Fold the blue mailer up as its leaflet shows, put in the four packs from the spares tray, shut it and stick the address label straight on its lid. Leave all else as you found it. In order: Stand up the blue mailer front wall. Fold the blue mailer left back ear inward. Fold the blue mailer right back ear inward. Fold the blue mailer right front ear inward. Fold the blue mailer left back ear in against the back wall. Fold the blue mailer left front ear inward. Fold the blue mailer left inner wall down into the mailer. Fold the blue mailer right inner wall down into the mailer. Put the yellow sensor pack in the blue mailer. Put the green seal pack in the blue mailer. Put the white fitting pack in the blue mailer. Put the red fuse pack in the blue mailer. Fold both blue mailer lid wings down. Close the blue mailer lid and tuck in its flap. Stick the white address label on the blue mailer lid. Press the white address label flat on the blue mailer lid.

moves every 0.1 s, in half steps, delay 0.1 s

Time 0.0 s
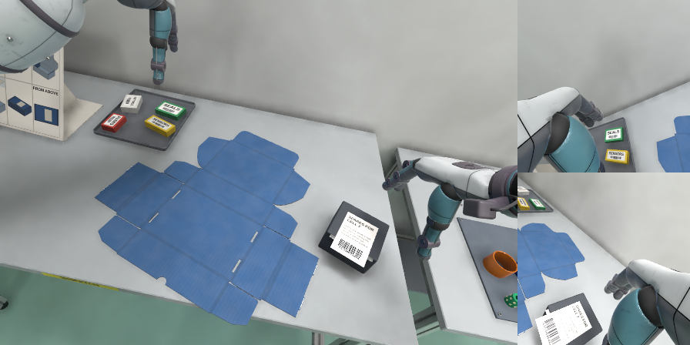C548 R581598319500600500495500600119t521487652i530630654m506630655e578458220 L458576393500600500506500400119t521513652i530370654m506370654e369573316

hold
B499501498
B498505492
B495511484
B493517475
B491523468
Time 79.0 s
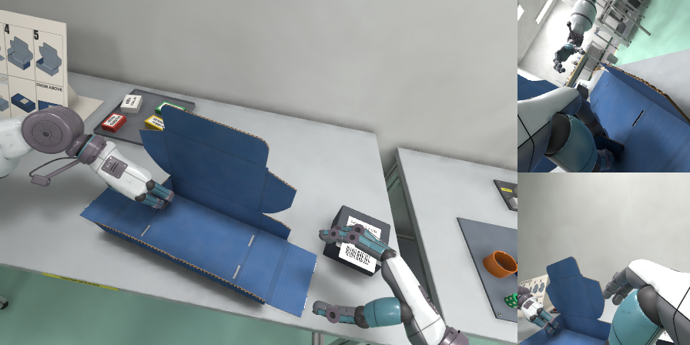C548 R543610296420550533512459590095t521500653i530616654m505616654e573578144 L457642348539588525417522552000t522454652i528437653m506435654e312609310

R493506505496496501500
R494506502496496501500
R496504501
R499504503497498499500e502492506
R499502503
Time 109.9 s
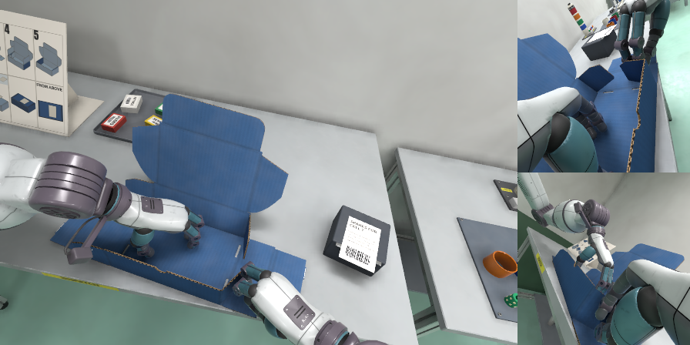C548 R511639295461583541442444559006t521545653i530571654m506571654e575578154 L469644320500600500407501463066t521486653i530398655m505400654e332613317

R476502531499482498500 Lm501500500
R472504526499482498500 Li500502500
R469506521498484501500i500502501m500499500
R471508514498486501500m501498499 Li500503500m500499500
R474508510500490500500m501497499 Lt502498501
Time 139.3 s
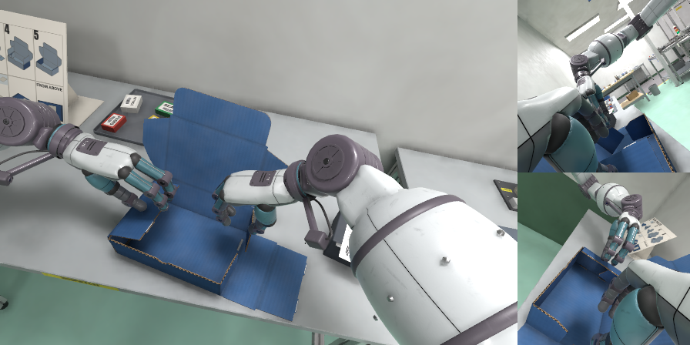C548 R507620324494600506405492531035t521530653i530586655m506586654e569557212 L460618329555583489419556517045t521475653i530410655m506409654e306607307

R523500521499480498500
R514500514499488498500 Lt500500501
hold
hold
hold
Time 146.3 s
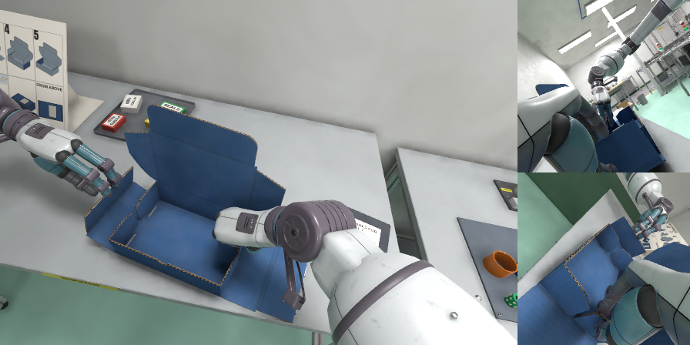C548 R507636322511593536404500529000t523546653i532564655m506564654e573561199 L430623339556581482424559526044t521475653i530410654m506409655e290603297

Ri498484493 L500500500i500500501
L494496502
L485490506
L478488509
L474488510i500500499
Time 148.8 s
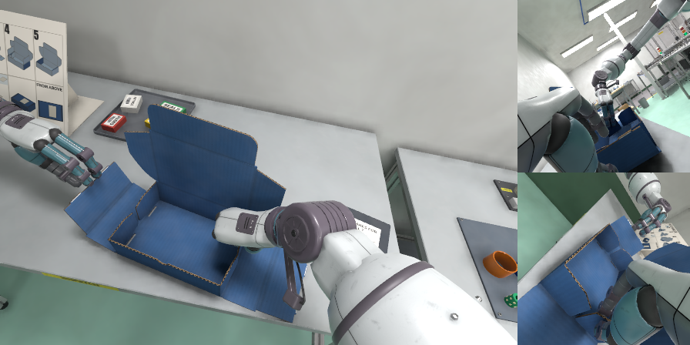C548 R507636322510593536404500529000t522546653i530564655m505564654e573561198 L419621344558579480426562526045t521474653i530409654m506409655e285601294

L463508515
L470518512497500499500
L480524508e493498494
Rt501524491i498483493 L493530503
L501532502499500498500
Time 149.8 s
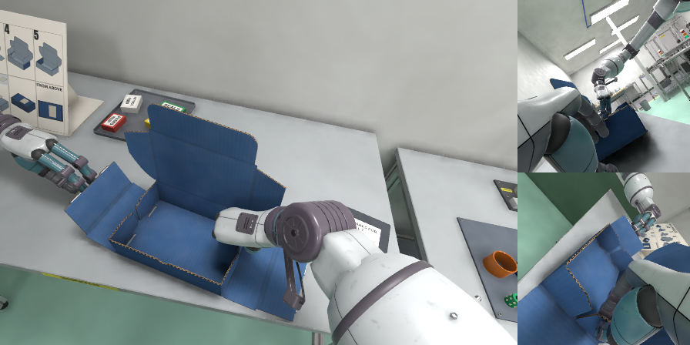C548 R507636322510593536404500529000t520546653i527563655m505564654e573561199 L413631346561577479427564525045t521474653i530409654m506409655e284604290

L500500500
hold
L510500498
L519498494
L525496492
L527492492
L527488492e508498510
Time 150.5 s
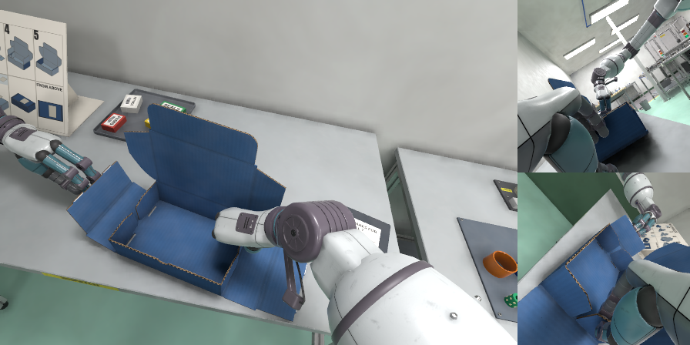C548 R507636322510593536404500529000t520546653i527563655m505564654e573561199 L417631345560577479427564525045t521474653i530409654m506409655e285605291

L529484491
L530480488501500502500
L532478487
L533482487
L536486488501500502500
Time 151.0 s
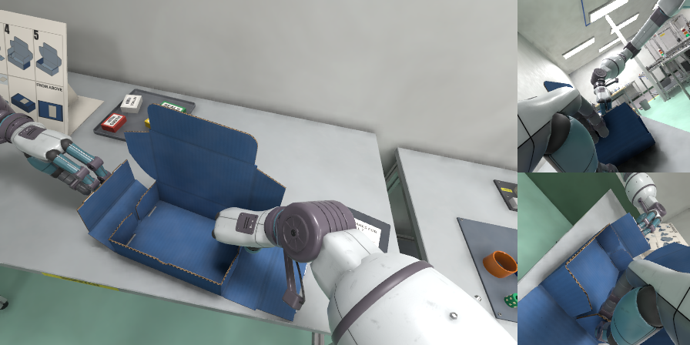C548 R507636322510593536404500529000t520546653i527563655m505564654e573561199 L424627342560578479427563525045t521474653i530409654m506410655e288605294

L539488489
L541488488e519502514
L540492486m500499500
L540494486503498501500
L540498486
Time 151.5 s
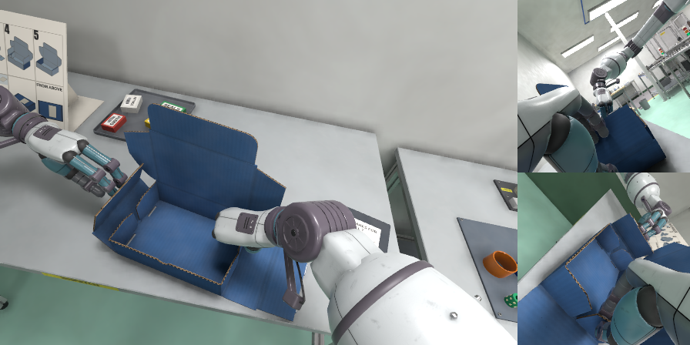C548 R507636322510593536404500529000t520546653i527563655m505564654e573561199 L434623340559578479426562526044t521474653i530410654m506409655e293606298

L539498489501500502500
L537502490
L536506488501500502500i500499501
L533510487
L530510488501500502500e515502511
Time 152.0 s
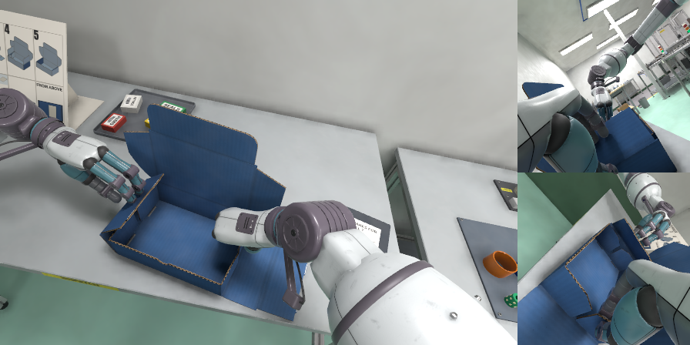C548 R507636322510593535404500529000t520546653i527563655m505564654e573561199 L444624336557579480425561526045t521474653i530410654m506409655e299609301

L526512490501500504500
L520512492
L513510495
Lm500501500
hold
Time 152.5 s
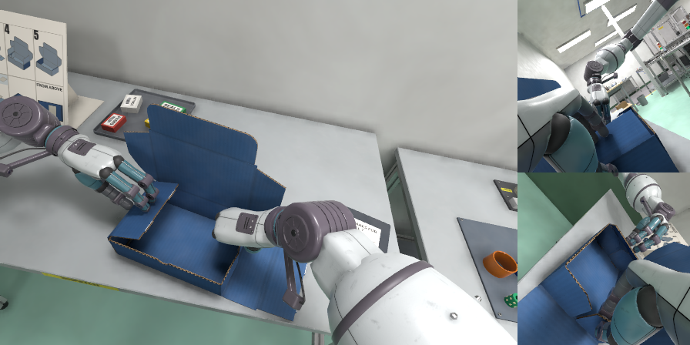C548 R507636322510593536404500529000t520546653i527563655m505564654e573561199 L450626334556581481424559527045t521474653i530409655m506409654e303610303

hold
hold
L507504495507498512500
L512506491512498525500
L512504491514498531500
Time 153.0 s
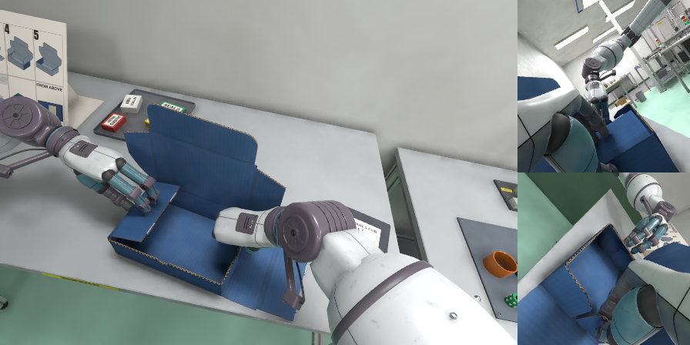C548 R507636322510593536404500529000t520546653i527563655m505564654e573561199 L450627334552584484421554528045t521474653i530409655m506409654e303609304

L510506494514498531500
L510506494516498530500
L509508494516500530500
L509508496514500529500
L510508498514498529500i500501499m500499500
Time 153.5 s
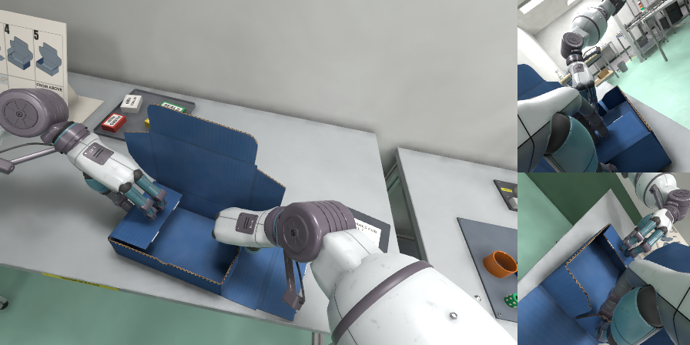C548 R507636322510593536404500529000t520546653i527563655m505564654e573561199 L452629332527596496409527532045t521475653i530409655m506410654e308600312

L510508498514498531500e539472532
L509510496516498530500
L507510497516498530500
L507510497514496531500
L508510499514496531500
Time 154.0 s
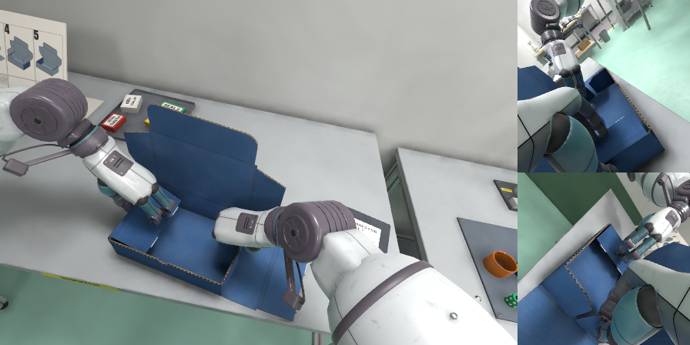C548 R507636322510593536404500529000t520546653i527563655m505564654e573561199 L453632332501600509405498532045t521475653i530410654m506409654e318594320

L508512499516496528500
L506512500516498528500
L504512499514498529500i500500501
L504508500510498520500
hold
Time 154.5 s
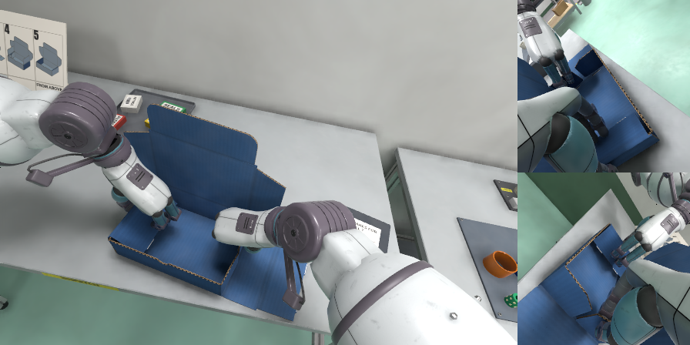C548 R507636322510593536404500529000t520546653i527563655m505564654e573561199 L453634332476595520408471527045t521475653i530409655m506409654e332591326

hold
hold
L496510501501500504500i500504499m500503500
L493516503503500507500t500493499i500506499m500502500
L491520504503500507500t501481496i500513497m500505498
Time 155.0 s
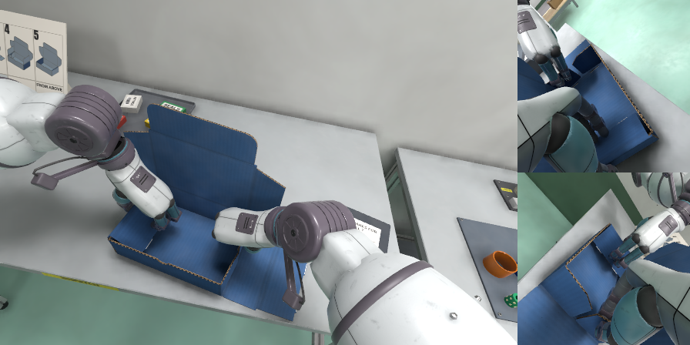C548 R507636322510593536404500529000t520546653i527563655m505564654e573561199 L453635333473594522409468526044t521475653i530410655m506410654e334590326

L491516504502500506500t501488497i500508498m500502499
L490514502501500502500t501492499i500506499m500502500
L490512502499500496500t501494500i500504500
L488508503496502491500t500495500i500505500m500502500
L486504503495502487500t500494499i500506500m500503500
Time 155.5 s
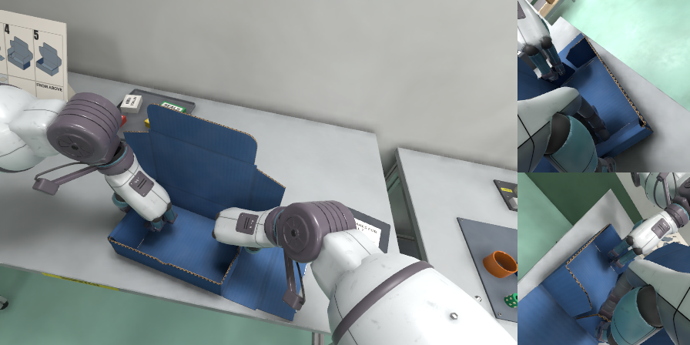C548 R507636322510593536404500529000t520546653i527563655m505565654e573561199 L450639334473594522409468526027t522464652i530418654m506414654e331592325

L488504503496502491500t500493499i500507499m500504500
L494504502t500492498i500508498m500504499
Lt501491498i500509498m500504499
Lt501490498i500510498
Lt501489497i500511497m500503499
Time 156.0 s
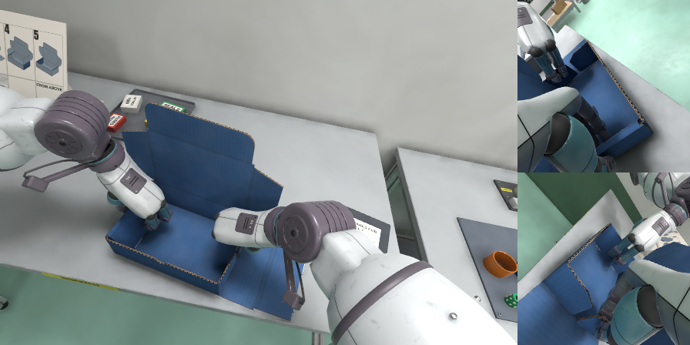C548 R507636322510593536404500528000t520546653i527563654m505565655e573562199 L449639334478595521408472527023t522462652i530419654m506419653e327592324

Lt501487497i500511497m500504500
Lt501486497i500512497
Lt501485496m500504499
hold
Lt501482495i500514496m500505499
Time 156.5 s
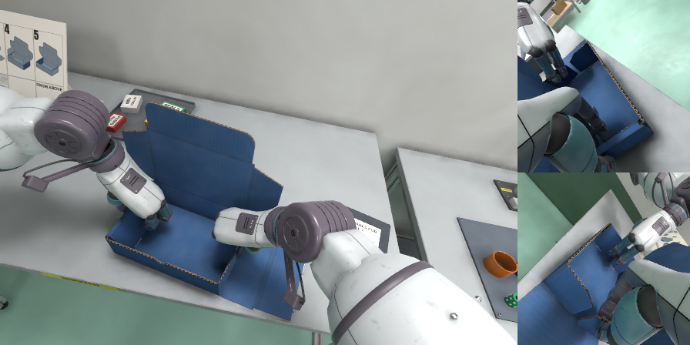C548 R507636322510593536404500528000t520546653i527563654m505565655e573561199 L449639334478595521408473527022t522462652i530421654m506420653e327592324

Lt501481495m500506499
Lt501480494i500515495
Lt502479493m501506498
hold
Lt502477493i499516495
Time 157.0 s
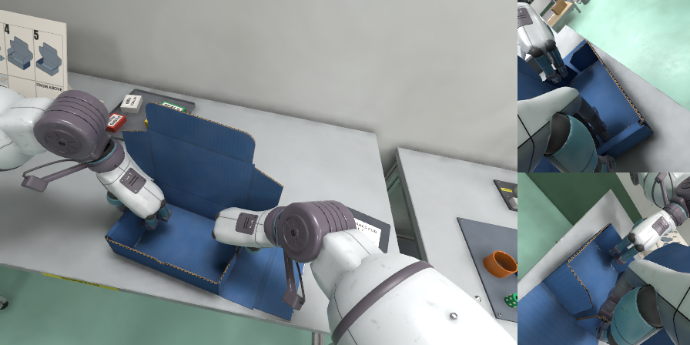C548 R507636322510593536404500528000t520546653i527563654m505565655e573561199 L449639334478595521408473527020t522462652i530422654m506421654e327592324

L500504500498500501500
Lt501476492m500507497
Lt502475491i500517494
Lt502474491i500518494m500507497
hold
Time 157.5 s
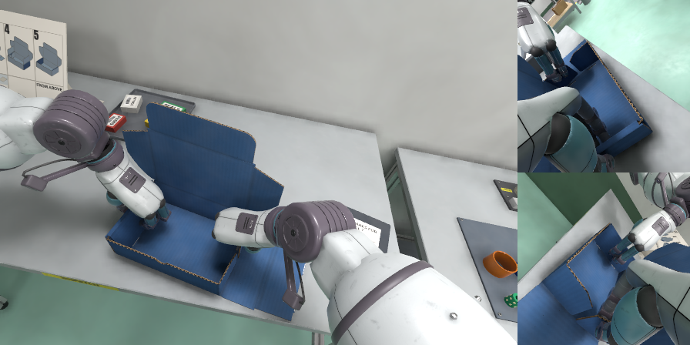C548 R507636322510593536404500529000t520546653i527563655m505565654e573561199 L449639334478595520408473527015t522459652i530424654m506423652e327592324

Lt502477492i499517494m500506499
Lt502478492i499517494m500505499
Lt503478492i500517494m500505499
Lt503476491i500518493m500506498
Lt503474490i500519493m500507498
L498502501497502493500t503473489i499520492m500508498e483496496
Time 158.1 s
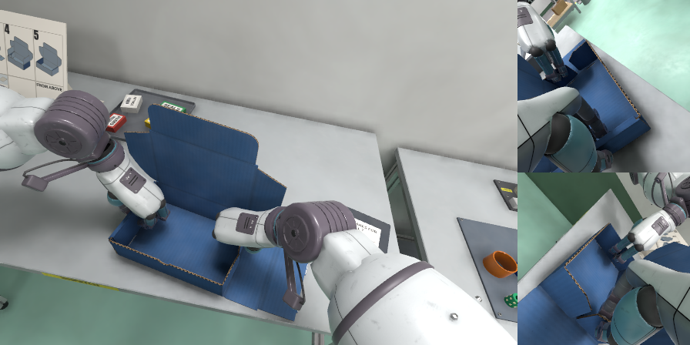C548 R507636322511593536404500529000t520546653i527563655m505564654e573561199 L449639334478595520408473527005t522454651i530428653m506428652e327592324

L496502501495502483500t503471488i499522491m501508497
L494502502494502479500
L494502502491504478500i500522491m501509496
Rt504525490 L495502504491504478500
L494500502491502478500
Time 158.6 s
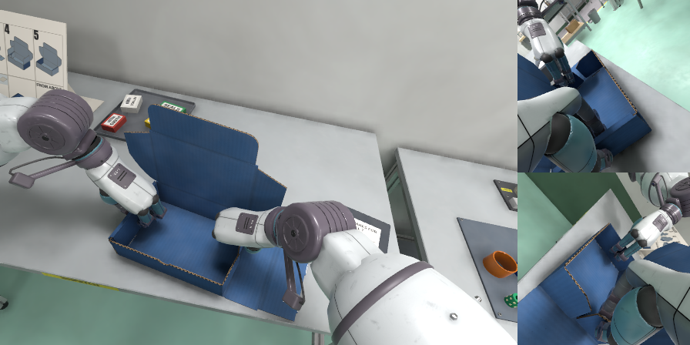C548 R507636322510593536404500529000t520546653i527563655m505564654e573561198 L449639334493599515405489530004t522452651i531429654m506428653e319593321

L496502501493502477500
L496502501493504477500
L498500501493504483500
L500500500i497524490m500511495
L502500499499500498500
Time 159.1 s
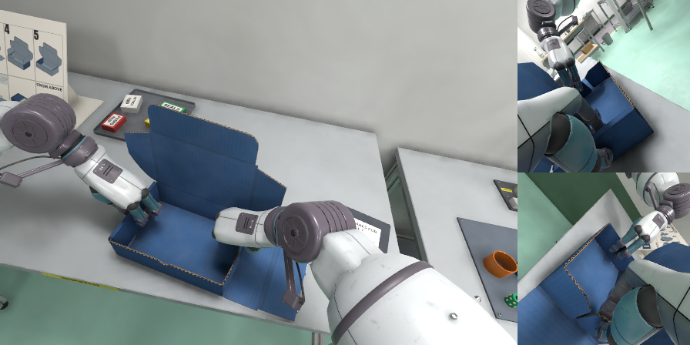C548 R507636322511593536404500529000t520546653i527563655m505564654e573561199 L448638334510599510406507533003t522451651i532428654m506427653e311595315

hold
hold
R500498506t503520492i502485493m501496498
R500496511t501508498i501494498m500499499
R496496510t499500500i499500500m500501500
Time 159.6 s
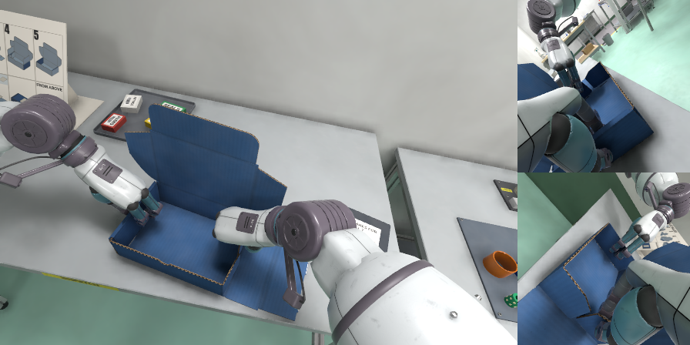C548 R507636323510593536404500529000t521546653i529563655m506564654e573561199 L448638334510599510406507532003t522451651i530428655m506428653e310596315

R486498508t499500500i499500500
R477498507t499500500i499500500m500501500 Lt504474489i499524488m501511494
R471500507501500502500t500502499m499500500e494494517
R464498512497504510500t500501499i499500499m500502500
R461496520497508519500t500498499i499505499m500505500
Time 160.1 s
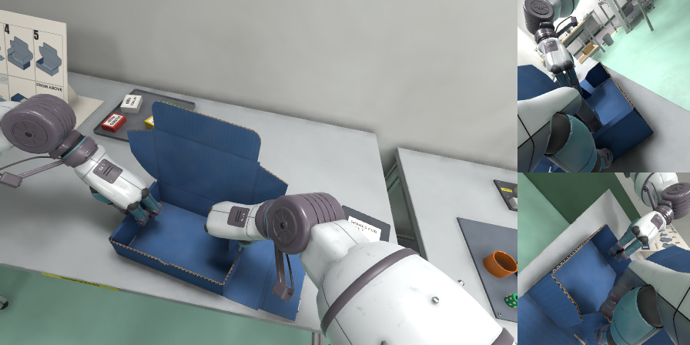C548 R503635325510593535404499529004t521542654i527566656m505565654e572561202 L448638334510599510406507532003t521452651i529429654m506428653e310595315

R464498523496508523500t500495499i501512498m500511500
R473496524498504522500t501493499i502519499m500513501
R486498514500502515500t501490499i503516499m501513501
Rt501487498i502510500m501512500
Rt501486499i501507501m500511500 L500500500
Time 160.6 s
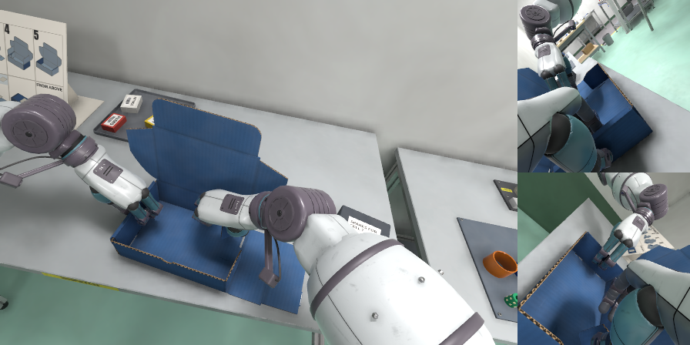C548 R495634329496595532407485534034t521529653i529585654m506581655e570566206 L449639334510599510406507532003t522452651i529428654m506428653e310595315

Rt500488499
R501500502t500492500
Rt500497500m500501500
R502498499t500500501
R510486494498500505500t499503501
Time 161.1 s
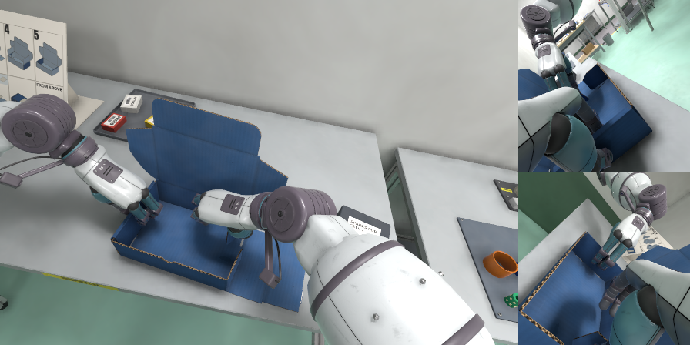C548 R495634329496594533407484534055t522515652i529591655m505590655e570566206 L449639334510599510406507532003t522452651i529428654m506428653e310595315

R519472488498502512500t499504501
R528466483496502517500t499505501e511502468
R534464478496502517500t499505501
R539462474497500519500t500504500
R545460472497498520500 Lt503475489
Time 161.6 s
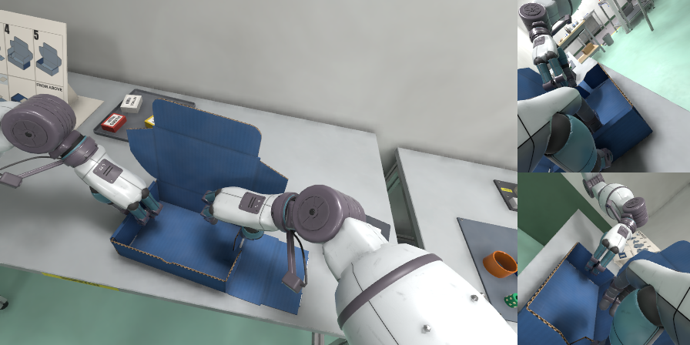C548 R501627325486594530410475536050t521520653i529591655m505590655e572567200 L448638334510599510406507532003t522452651i529428654m506428653e310595315

R550466467495498521500t500502500
R551474467495498521500t500502500e508512456
R553490460495500519500t500503500
R551504454496500517500t500503500
R553514449496500517500e505516447
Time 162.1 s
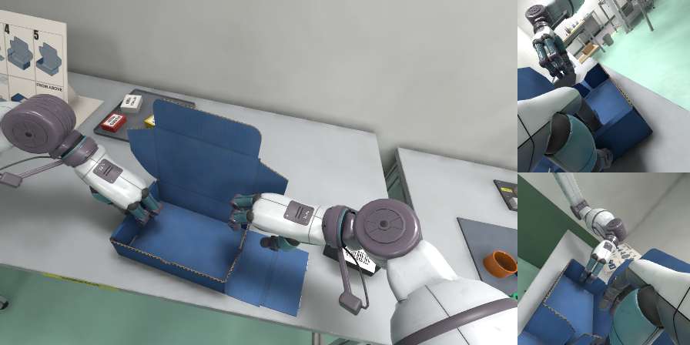C548 R513620316469591527415461536046t521524653i529591655m505590655e574571188 L448639334510599510406507532003t521452651i529429654m506428653e310596315

R554520446496500517500
R553522449496500517500
R551526450493500516500
R550528452495500515500e500510463 L501498502496500501500
R547528456498500512500 L501494504493500503500
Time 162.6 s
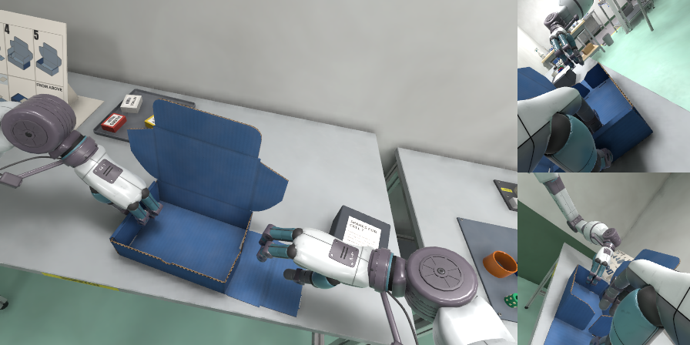C548 R526624303457587524422450538045t521526653i529591655m505590655e575575174 L448639334510599510406507532003t521452651i529429654m506428653e310596315

R547530460502500510500e496524467 L503492507486500503500
R542532466501500508500 L504488511483500505500
R536538471503498507500e491536478 L505488513481500507500
R527538476503498507500e491540482 L505488513481500507500
R519542482503500507500e489546487 L503490512483500507500t503476490i500524489m500511494
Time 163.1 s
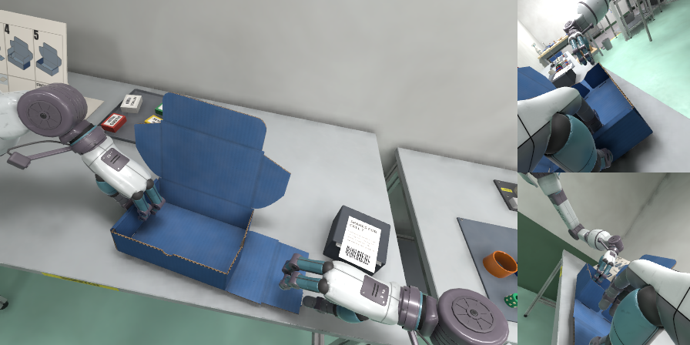C548 R537633293449582526426443536045t521526653i529591655m505590655e574581166 L449636336506600497405507531003t521452651i529429654m507428653e315595318

R513540489502500506500e488544492 L504492509487500505500
R506526493501500504500 L503494507491500504500
L502496506494500502500t506475490i504525488
L499496503
Lt504475490i501524489
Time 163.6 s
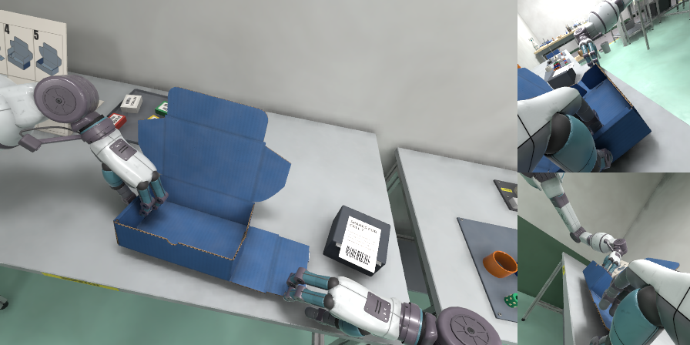C548 R539639291446580527429440536045t521526653i529591655m505590655e572589164 L450634337502599487405506531003t523453652i536431653m506429652e319595320

R498500501 Lt501473489i493519491
L502502499497500499500i491516492
hold
Lt507473489i499520491
R499500498
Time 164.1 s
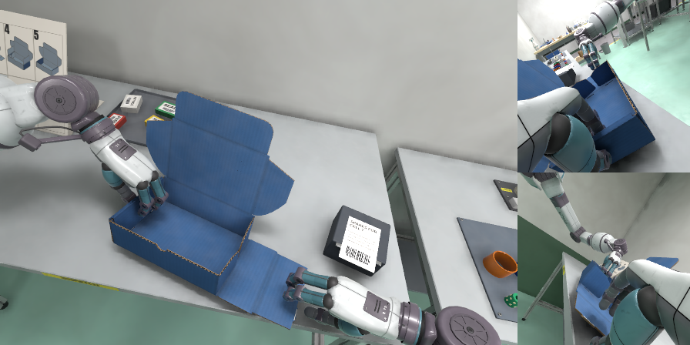C548 R539639291446580527428440536045t521526653i529591655m505590655e572589164 L450634337503599486405507531003t519453651i529431653m506428652e319596320

R492500486e495506483
R483500474500502500500
R476500471500504500500e495504461
R469500476500504500500
R462500485500504500500
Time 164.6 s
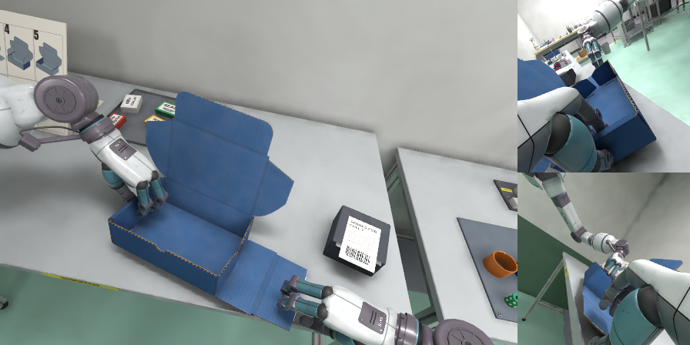C548 R534639286447580528429440537045t521526653i529591655m505590655e571590157 L450634337503599487405507531003t520454652i533431653m506428652e319595320

R458502493501504502500
R463502504
R470500512 L500500500502500499500t507472489
R483500511500500500500 L499504496507500497500
L496508491513500495500
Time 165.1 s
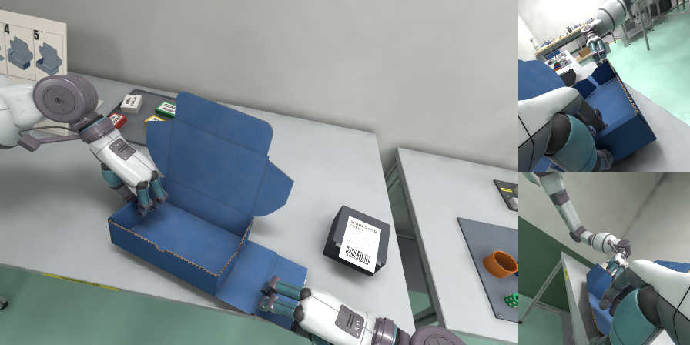C548 R526639287447580529430440538045t521525653i529591655m505590655e571591156 L449634337503599488405507531003t521454652i533431653m506428652e319595319

L494512485519500493500
L495514483522500491500
Rt500502500 L496516484522500491500t508472488i496520490m500512494
L495514487520500492500
L497508493513500495500
